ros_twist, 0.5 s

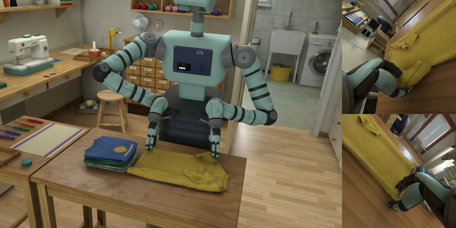R 344 -106 15, 1 0 -100, 100 -3 2, 36, tips 12 15 105, 18 64 106, 4 63 105. L 338 170 33, 0 0 -100, -94 -35 0, 37, tips 12 -14 105, 18 -64 105, 4 -64 105. Base. Camera 1459 247 689, -89 -22 -40, -26 96 5

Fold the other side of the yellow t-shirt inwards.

right_twist: {linear: {x: 0.003, y: 0.000, z: -0.006}, angular: {x: 0.00, y: -0.02, z: 0.00}}
right_gripper: {position: 0.026}
right_thumb: {thumb_x: 0.000, thumb_y: 0.012, thumb_z: 0.000}
right_index: {index_x: 0.000, index_y: -0.011, index_z: -0.001}
right_middle: {middle_x: 0.000, middle_y: -0.010, middle_z: 0.000}
left_twist: {linear: {x: 0.002, y: 0.000, z: -0.004}, angular: {x: 0.00, y: 0.00, z: 0.00}}
left_gripper: {position: 0.027}
left_thumb: {thumb_x: 0.000, thumb_y: -0.010, thumb_z: 0.000}
left_index: {index_x: 0.000, index_y: 0.011, index_z: 0.000}
left_middle: {middle_x: 0.000, middle_y: 0.011, middle_z: 0.000}
cmd_vel: {linear: {x: 0.000, y: 0.000}, angular: {z: 0.000}}
